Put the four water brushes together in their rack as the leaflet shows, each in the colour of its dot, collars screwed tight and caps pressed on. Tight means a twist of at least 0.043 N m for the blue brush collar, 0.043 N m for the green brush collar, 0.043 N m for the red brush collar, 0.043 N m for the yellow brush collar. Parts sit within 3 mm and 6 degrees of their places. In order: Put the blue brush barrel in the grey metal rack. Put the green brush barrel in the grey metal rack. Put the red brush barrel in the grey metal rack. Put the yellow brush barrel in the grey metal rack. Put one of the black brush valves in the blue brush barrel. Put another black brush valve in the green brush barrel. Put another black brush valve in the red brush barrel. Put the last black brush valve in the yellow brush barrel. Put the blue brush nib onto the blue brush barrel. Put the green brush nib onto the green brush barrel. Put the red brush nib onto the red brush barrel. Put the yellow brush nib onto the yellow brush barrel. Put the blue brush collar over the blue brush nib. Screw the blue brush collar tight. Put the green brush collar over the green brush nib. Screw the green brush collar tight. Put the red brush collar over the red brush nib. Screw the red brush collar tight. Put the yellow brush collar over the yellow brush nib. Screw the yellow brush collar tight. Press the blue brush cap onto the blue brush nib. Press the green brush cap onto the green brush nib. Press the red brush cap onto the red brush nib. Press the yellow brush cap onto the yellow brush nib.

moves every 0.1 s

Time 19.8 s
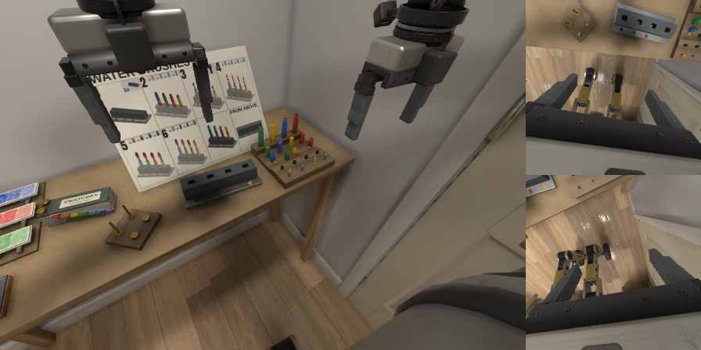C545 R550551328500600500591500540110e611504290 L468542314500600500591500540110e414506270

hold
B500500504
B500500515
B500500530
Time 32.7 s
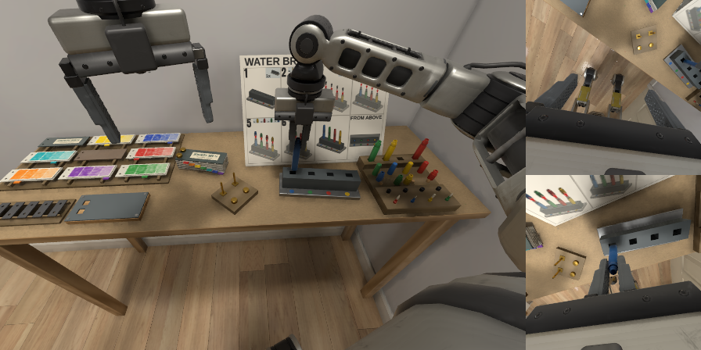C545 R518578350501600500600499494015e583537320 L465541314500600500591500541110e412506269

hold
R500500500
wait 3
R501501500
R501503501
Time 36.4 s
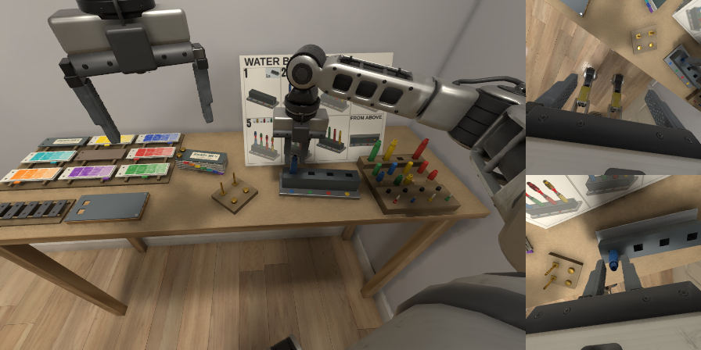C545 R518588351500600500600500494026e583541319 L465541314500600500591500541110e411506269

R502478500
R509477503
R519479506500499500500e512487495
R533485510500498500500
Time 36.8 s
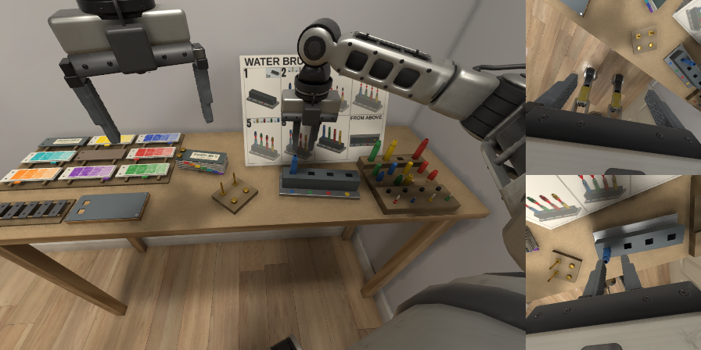C545 R524578352500600500600500496026e585537319 L465541314500600500591500541110e411506269

R544492513500497500500
R549499514500497500500
R549503515500497500500
R549505515500497500500
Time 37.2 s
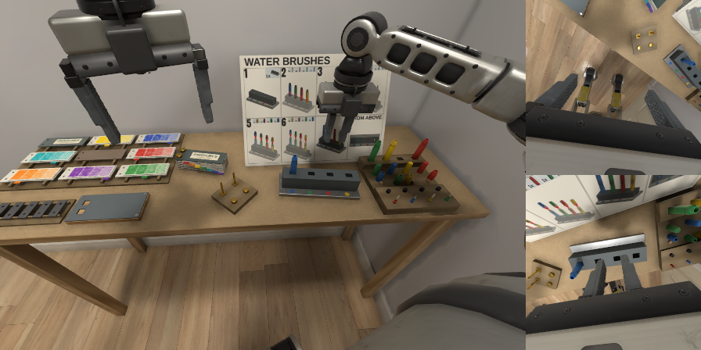C545 R545578359500600500600500500026e596535311 L465541314500600500591500541110e411506269

R549506515500497500500
R549507515500497500500
R548508514
R545509513500498499500
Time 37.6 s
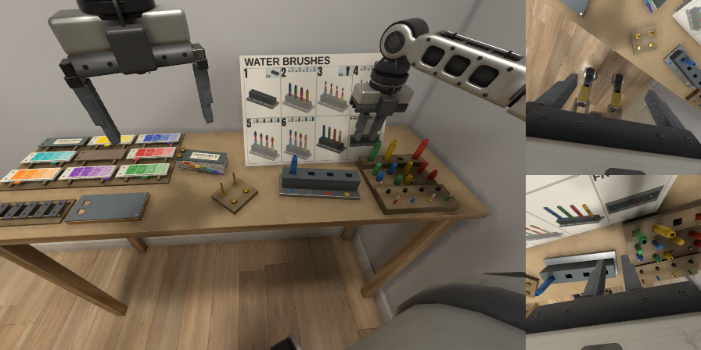C545 R566581365500600500600500504026e603535305 L465541314500600500591500541110e411506269

R540508512500497499500
R529507509
R518504506
R508502503
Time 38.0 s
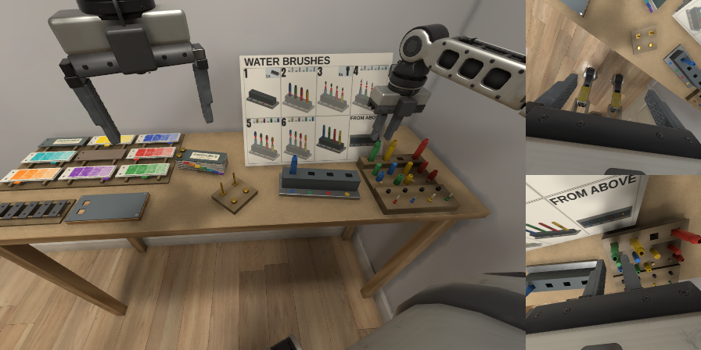C545 R577584368500600500600500506026e605535302 L465541314500600500591500541110e411506269

hold
R500500500
hold
R500501500
R500505500
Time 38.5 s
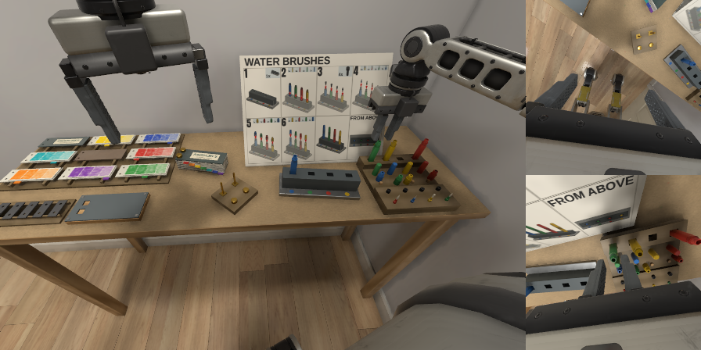C545 R577584368500600500600500506026e605535302 L465541314500600500591500541110e411506269

R500511500
R500516500
R500519500
R500516500
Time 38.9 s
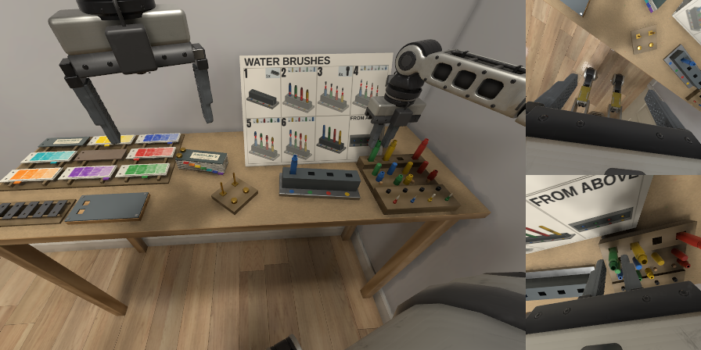C545 R577591368500600500600500506026e605536302 L465541314500600500591500541110e411506269

R500510500
R500504500
hold
hold
R500500500500500500474
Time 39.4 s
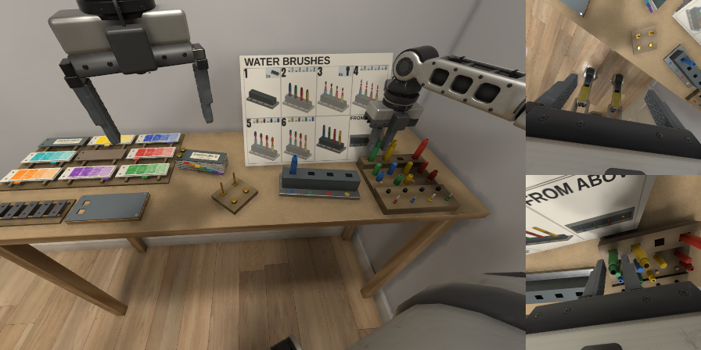C545 R577593368500600500600500506026e605536302 L465541314500600500591500541110e411506270

hold
hold
hold
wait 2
R500497500
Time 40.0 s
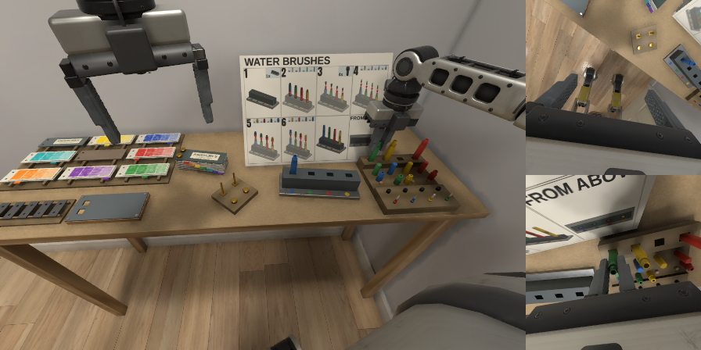C545 R577593368500600500600500506015e605536302 L465541314500600500591500541110e411506269

R500493500
R500489500
R500486500
R500481500
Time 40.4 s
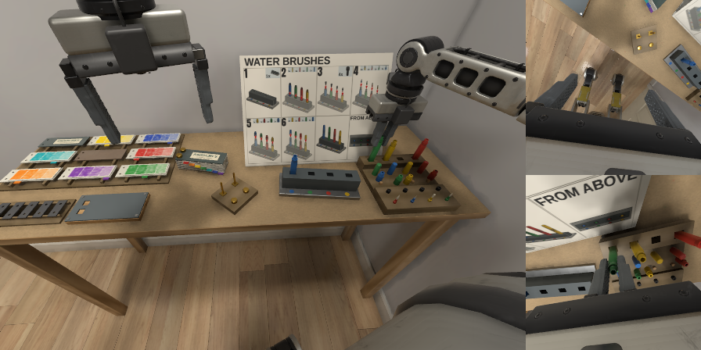C545 R577588368500600500600500506015e605536302 L465541314500600500591500541110e411506269

R499479500e500493501
R492482497
R482487493500501500500
R469491488500503500500
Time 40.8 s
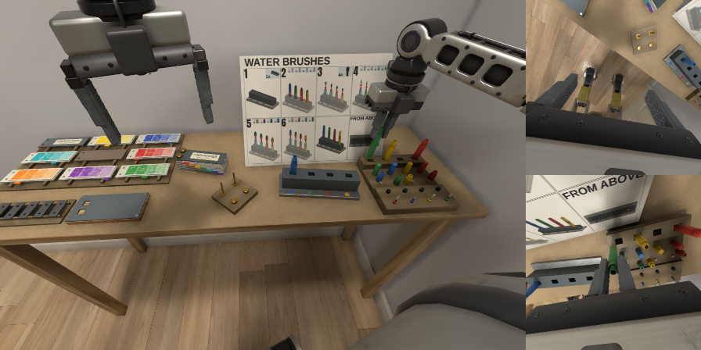C545 R572581366500600500600500505015e605534302 L465541314500600500591500541110e411506270

R459493484500504500500
R454494481500504500500
R452495481499503501500
R452497481499503501500
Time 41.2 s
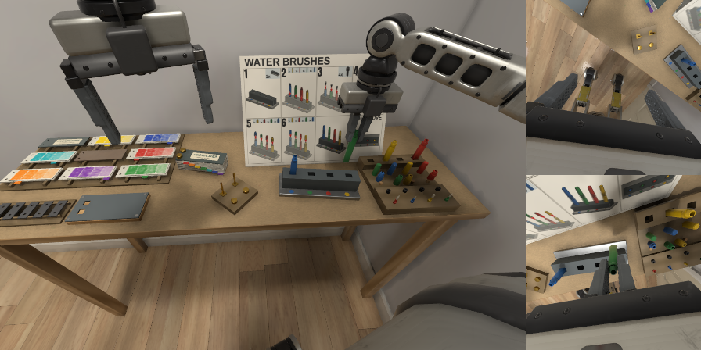C545 R552578358500600500600500500015e602535306 L465541314500600500591500541110e411506270

R452498481500504501500
R455499482500504500500e482501516
R460500484499503500500
R470501489500502500500
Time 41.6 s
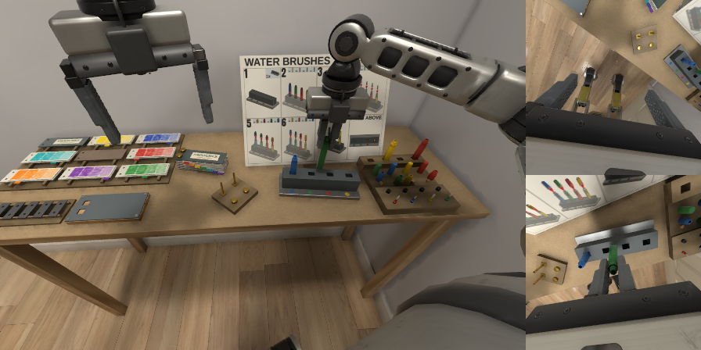C545 R534578351501600500600499494015e594536313 L465541314500600500591500541110e411506270

R481502493500501501500
R492501496500501501500
hold
R500500500
hold
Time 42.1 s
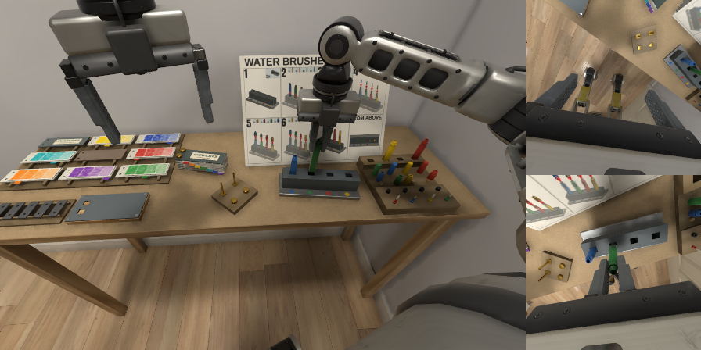C545 R530578350500600500600500493015e592536314 L465541314500600500591500541110e411506270

R500501500
R501503500
R501505500
R501506500
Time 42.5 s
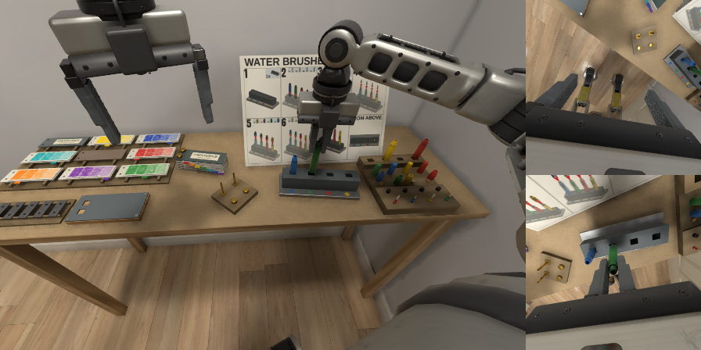C545 R531580350500600500600500493015e592537314 L465541314500600500591500541110e411506270

R500506500
R500505500
R500505500
R500506500
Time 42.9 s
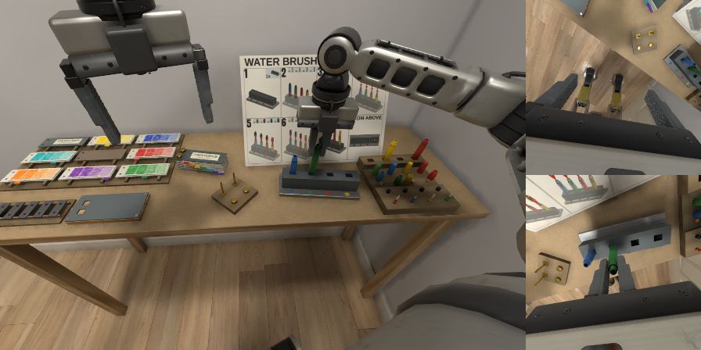C545 R531582350500600500600500493015e592538314 L465541314500600500591500541110e411506269

R500506500
R500506500
R500506500
R500506501
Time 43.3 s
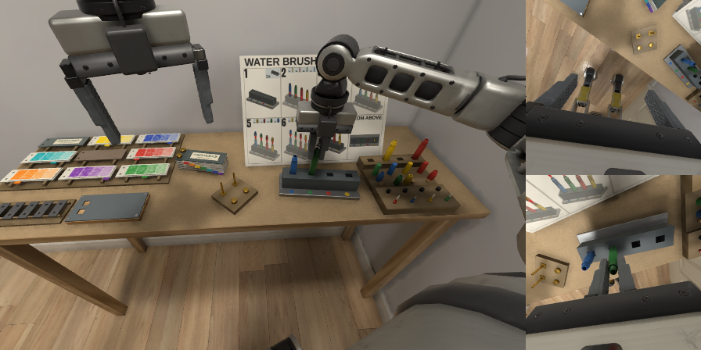C545 R530585350500600500600500493015e593538314 L465541314500600500591500541110e411506269

R501505501
R500505500
R500506500
R500507500
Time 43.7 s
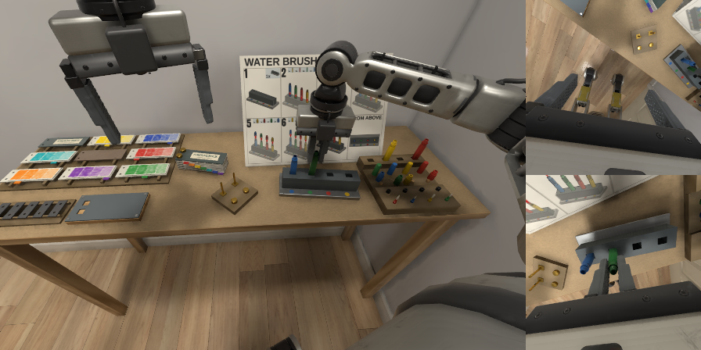C545 R531587350500600500600500493015e593539314 L465541314500600500591500541110e411506270

R500506500
R500505500
R500505500
R500506500
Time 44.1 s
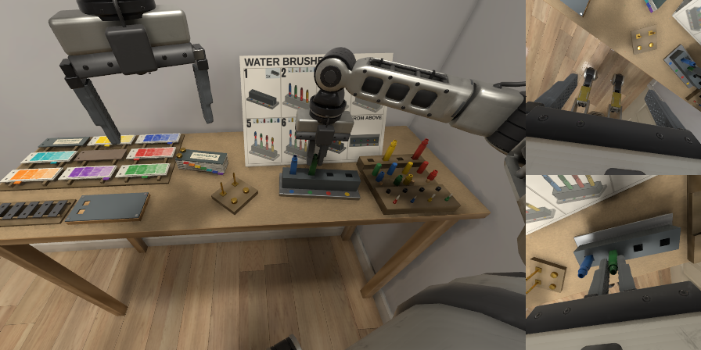C545 R530590350500600500600500493015e593540313 L465541314500600500591500541110e411506269

R501506500500500500514
R501504500500500500511
R500502500
hold
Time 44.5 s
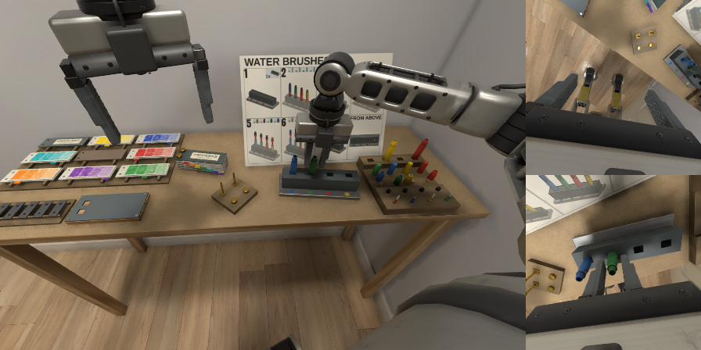C545 R531591350500600500600500493026e593540313 L465541314500600500591500541110e411506269

hold
R500500500
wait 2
R500495500
R500489500
R500482500
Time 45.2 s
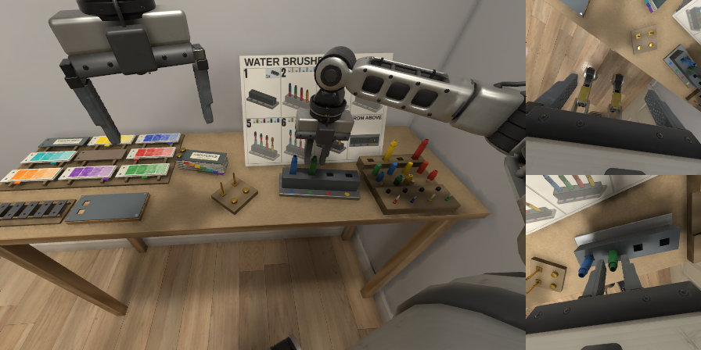C545 R530588350500600500600500493026e593540313 L465541314500600500591500541110e411506269

R502477500
R506470502500499500500
R514467504
R528472507500498500500
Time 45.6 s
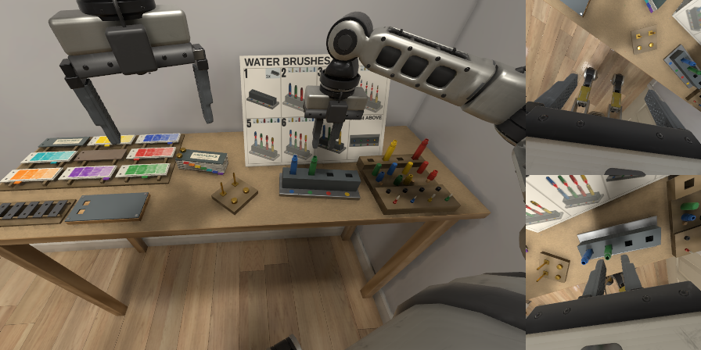C545 R535575351500600500600501494026e594536313 L465541314500600500591500541110e411506269

R541480510500498500500
R548490513500498499500
R550497513500498499500
R551503513499498500500
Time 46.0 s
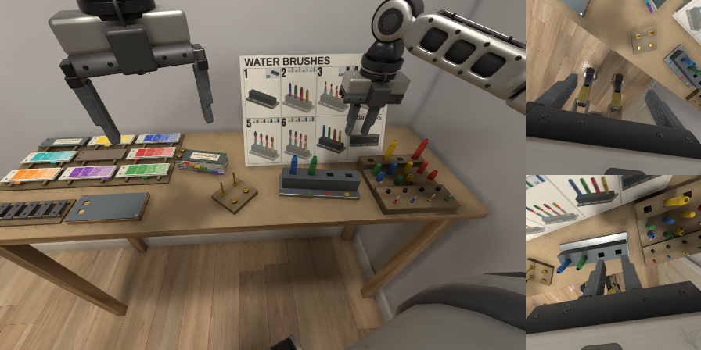C545 R555572356500600500600500498026e602534306 L465541314500600500591500541110e411506269

R551506513500498500500
R550508513500497500500
R550509513
R550510513500498499500
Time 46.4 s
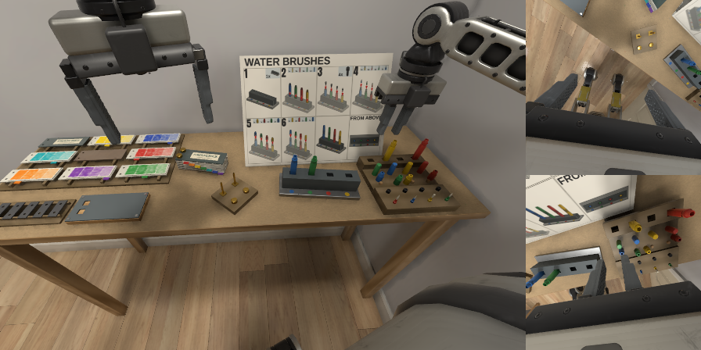C545 R577575362499600500600501501026e608533299 L465541314500600500591500541110e411506269

R550512513501498499500
R549513513501498499500
R548513513500498500500
R545513512500498500500
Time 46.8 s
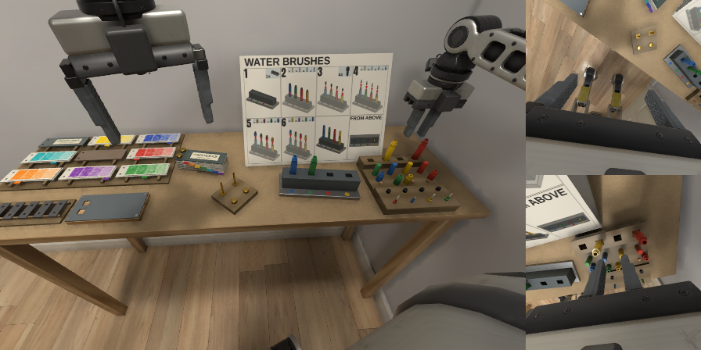C545 R598581367499600499600501504026e610533296 L465541314500600500591500541110e411506270

R541512511501498499500
R530509508501498499500e498500504
R518505505e498499504
R508502503e499498504
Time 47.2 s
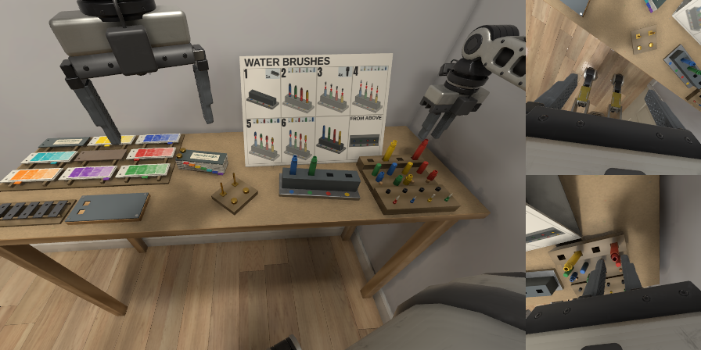C545 R610584370500600500600500506026e609533298 L465542314500600500591500541110e411506269

hold
hold
hold
R500505500
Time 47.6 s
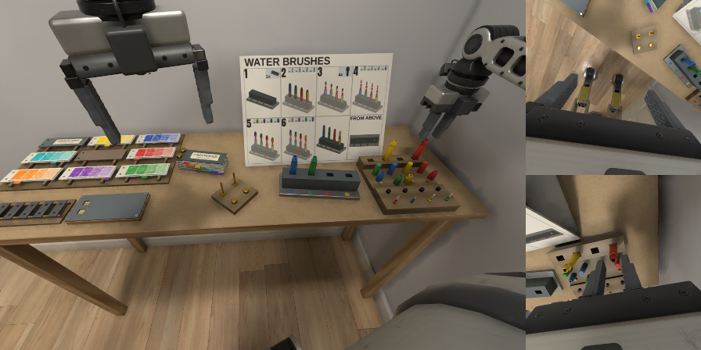C545 R610584370500600500600500506026e609533298 L465541314500600500591500541110e411506270

R500511500
R500517500
R500519499
R500515500
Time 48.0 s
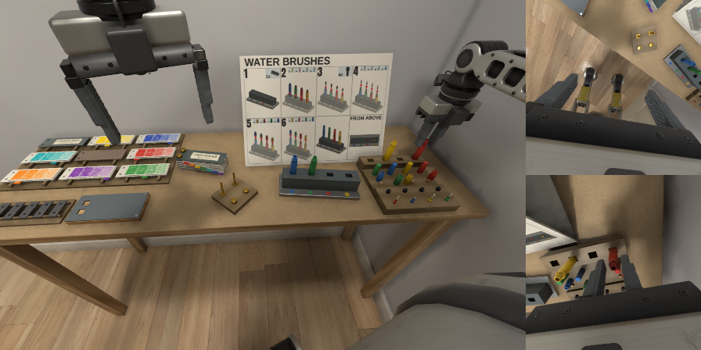C545 R610591370500600500600500506026e609534298 L465541314500600500591500541110e411506269

R500509500
R500505500
R500502500
hold
R500499500500500500474
hold
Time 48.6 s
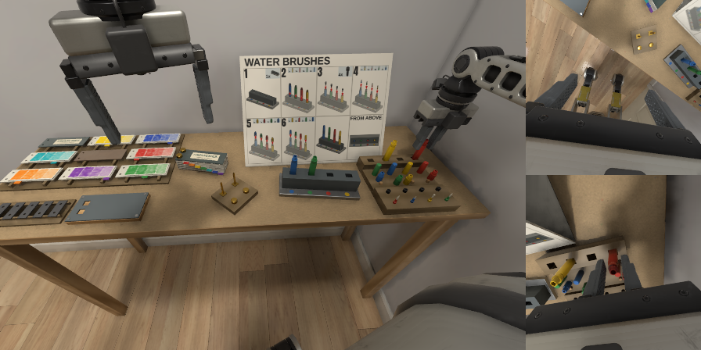C545 R610593370500600500600500506026e609534298 L465541314500600500591500541110e411506269

R500500500
hold
hold
hold
hold
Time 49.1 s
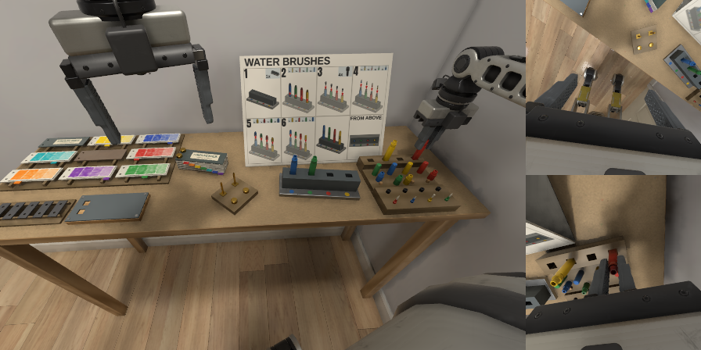C545 R610593370500600500600500506015e609534298 L465541314500600500591500541110e411506270

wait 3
R500495500
R500488500
R500481500
R499475500
